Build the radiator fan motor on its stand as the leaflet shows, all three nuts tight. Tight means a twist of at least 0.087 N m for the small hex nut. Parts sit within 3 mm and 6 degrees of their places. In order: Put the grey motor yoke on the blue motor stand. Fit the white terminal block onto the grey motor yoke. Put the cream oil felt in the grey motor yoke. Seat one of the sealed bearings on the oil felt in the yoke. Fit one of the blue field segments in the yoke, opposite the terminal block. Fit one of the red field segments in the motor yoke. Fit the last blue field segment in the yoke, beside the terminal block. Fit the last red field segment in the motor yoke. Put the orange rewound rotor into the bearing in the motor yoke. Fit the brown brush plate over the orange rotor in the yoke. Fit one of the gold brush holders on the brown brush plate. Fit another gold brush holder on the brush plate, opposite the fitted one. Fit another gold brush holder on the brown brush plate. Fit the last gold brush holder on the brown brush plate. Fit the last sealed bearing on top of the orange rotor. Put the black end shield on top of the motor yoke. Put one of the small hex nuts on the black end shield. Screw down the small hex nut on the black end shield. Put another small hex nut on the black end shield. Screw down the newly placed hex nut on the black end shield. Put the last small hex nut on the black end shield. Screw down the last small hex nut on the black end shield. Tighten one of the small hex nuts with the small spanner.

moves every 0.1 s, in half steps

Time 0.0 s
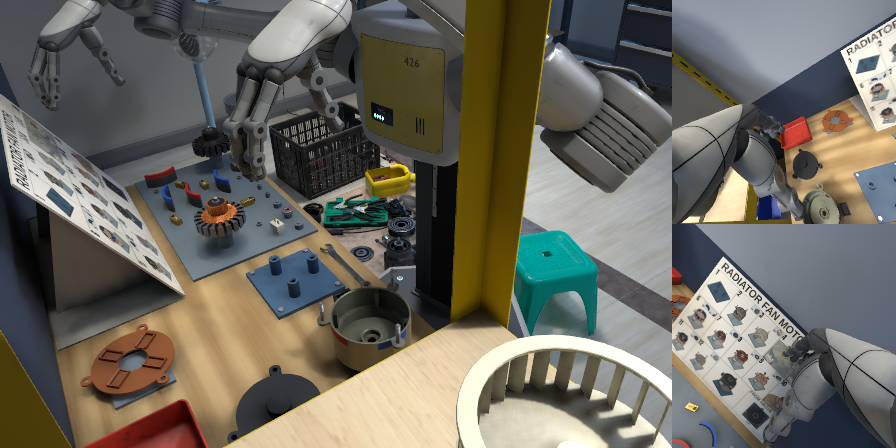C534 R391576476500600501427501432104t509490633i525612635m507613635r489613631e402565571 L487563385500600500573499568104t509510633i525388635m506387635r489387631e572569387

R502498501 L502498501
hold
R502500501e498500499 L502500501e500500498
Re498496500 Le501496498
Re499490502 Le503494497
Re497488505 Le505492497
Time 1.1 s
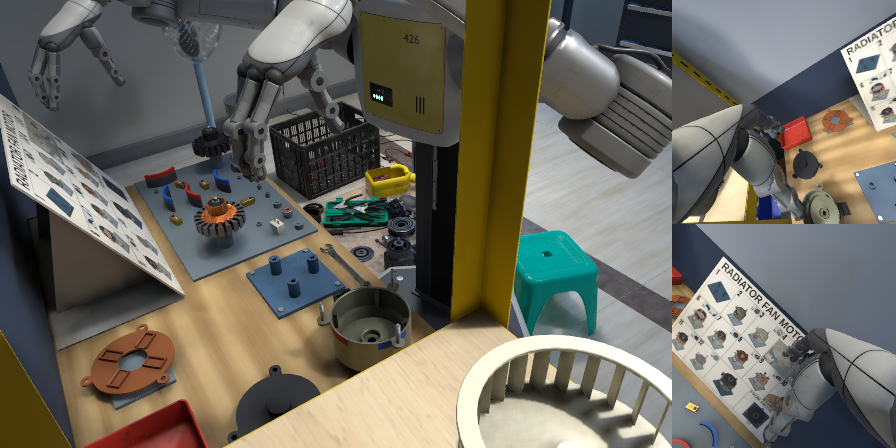C534 R391576476500600501427501432104t509490633i525612635m507613635r489613631e401559574 L487563385501600500573499568104t509510633i525388635m506387635r489387631e576564386

Re498480507 Le510484498
Re497482505 Le508486498
Re497482505 Le508486498
R500496502e499484502 Le506486499
Re498490500 L502498501e502490500
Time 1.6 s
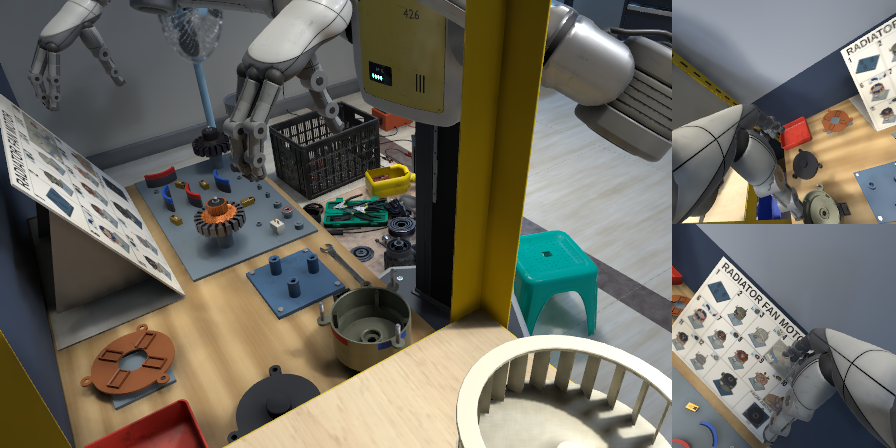C534 R391576476500600501427501432104t509490633i525612635m507613635r489613631e401553576 L487563385500600500573499568104t509510633i525388635m506387635r489387631e580559386

Le500492500
L500496502
hold
hold
hold
Lt500501500i500499500
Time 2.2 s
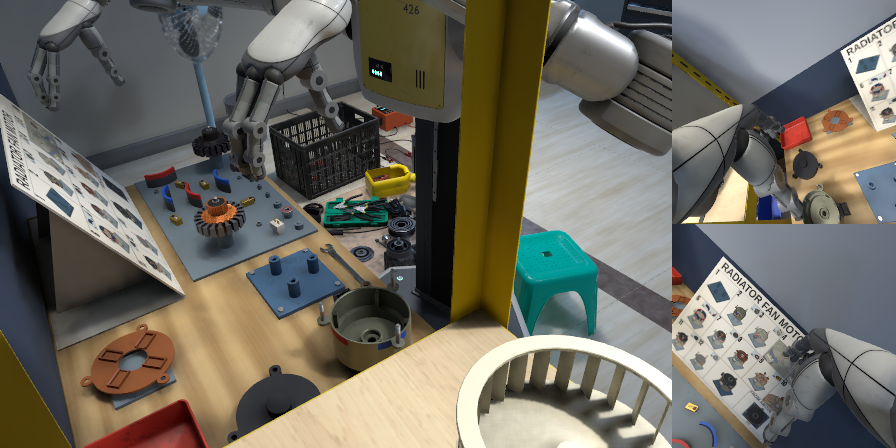C534 R391576476500600501427501432104t509490633i525612635m507613635r489613631e401553577 L487563385501600500573499568104t509510633i525387635m506387635r489387631e580558386

Lt499506498i500492497m500496498r500499499
Lt498516492i500481489m500486492r500491495
Lt497524486i500474481m500478485r500485490
Lt498523484i500480483m500479484r500477484
Lm500483484r500479483
